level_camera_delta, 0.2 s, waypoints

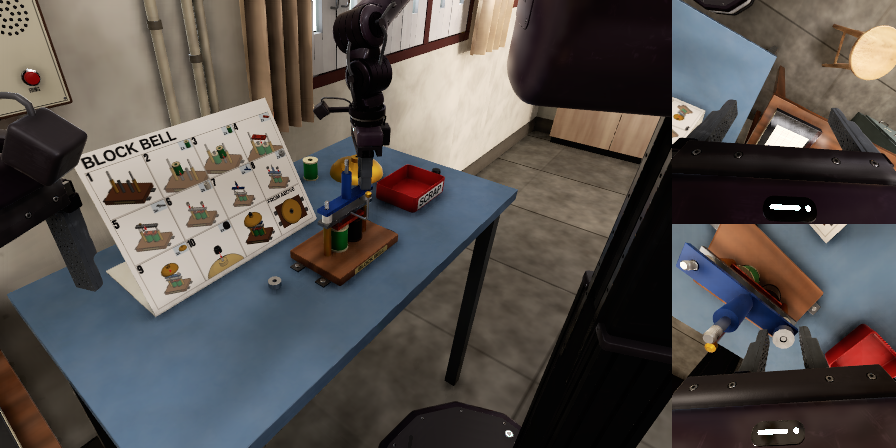R 58 411 786, 0 100 0, -8 0 100, 36. L -219 224 205, 0 100 0, -29 0 -96, 110. Base. Camera 1382, 0 56 83, 100 0 0

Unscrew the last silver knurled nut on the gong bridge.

R499500499500603500500 L500500500500500500500 B500500500
